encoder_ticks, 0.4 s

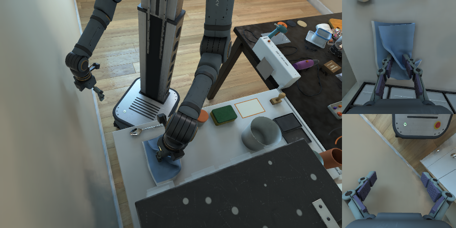R joints -14 -10 82 -10 -68 2, 314 -154 654, 0 0 -100, 0 100 0, 106. L joints 7 19 88 22 -92 50, 472 315 824, 6 -5 -100, -76 64 -8, 32. Torso joints 803. Camera 655 334 1450, -48 -10 -87, -42 90 13
1886,1939,2977,1933,1280,2066,106,2130,2264,3050,2297,1000,2612,32,803

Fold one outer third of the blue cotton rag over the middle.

1886,1939,2977,1933,1280,2065,106,2137,2257,3040,2294,1005,2610,33,803
